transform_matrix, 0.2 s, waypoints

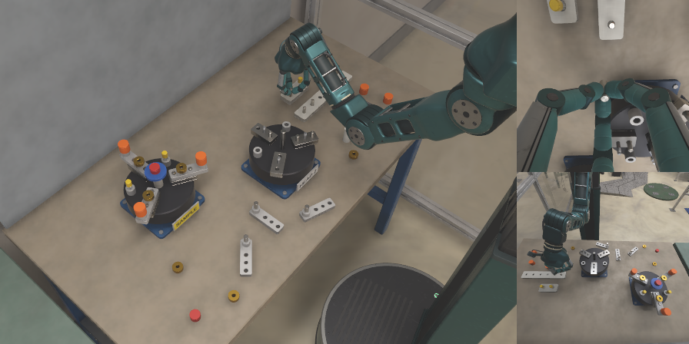R 559 -204 146, 0 0 -100, -72 70 0, 3, tips 0 -8 151, 10 6 152, -9 5 152. Camera 120 824 1221, 28 -53 -80, -88 -48 1
matrix: -0.698 -0.716 0.001 0.559 -0.716 0.698 0.000 -0.204 -0.001 -0.001 -1.000 0.146; gripper: 0.003; thumb: 0.000 -0.008 0.151; index: 0.010 0.006 0.152; middle: -0.009 0.005 0.152

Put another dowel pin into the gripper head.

matrix: -0.639 -0.769 0.001 0.569 -0.769 0.639 0.001 -0.173 -0.001 -0.001 -1.000 0.158; gripper: 0.016; thumb: 0.000 0.010 0.140; index: -0.015 -0.009 0.133; middle: 0.017 -0.009 0.132
